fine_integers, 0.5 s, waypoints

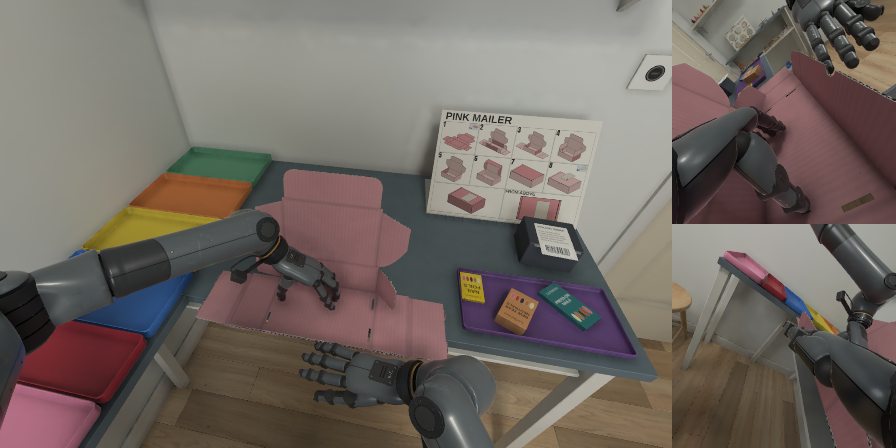R 359 17 791, 7 22 -97, 29 93 23, 29, tips 58 103 74, 33 143 97, 6 153 102, -22 143 98. L 551 143 796, 2 -2 -100, -3 100 -2, 96, tips 18 11 122, 29 -105 124, 6 -109 124, -18 -107 121. Base. Head 9 41. Camera 131 12 1402, 74 11 -66, 15 -99 0
35877,1654,79131,4695,30514,3519,2866,5827,10284,7396,3334,14296,9669,560,15305,10156,-2176,14315,9770,55080,14319,79648,-419,31264,-326,9600,1753,1054,12197,2895,-10491,12386,560,-10931,12406,-1797,-10680,12132,0,0,0,1503,7203

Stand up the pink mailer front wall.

38763,1407,80629,4834,30690,2518,2815,5902,10327,7414,3337,14299,9677,560,15210,10166,-2167,14643,9373,54897,14471,78768,-365,31387,28,8619,1678,814,12257,2881,-10660,12317,560,-10138,12606,-1792,-10749,12147,5,-1,-5,1514,7205
